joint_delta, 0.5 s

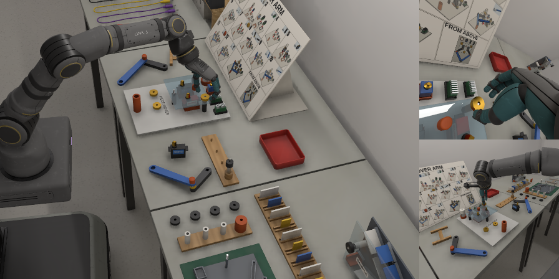R joints 15 30 44 79 -58 68 80, 583 66 82, 0 1 -100, 77 -64 0, 36, tips 13 15 105, 18 64 106, 3 63 105. Torso joints 347. Camera 353 -1159 1134, 14 69 -71, 99 -16 4

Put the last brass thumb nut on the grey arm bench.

R398589454373469677685500t500500500i500501500m500499500
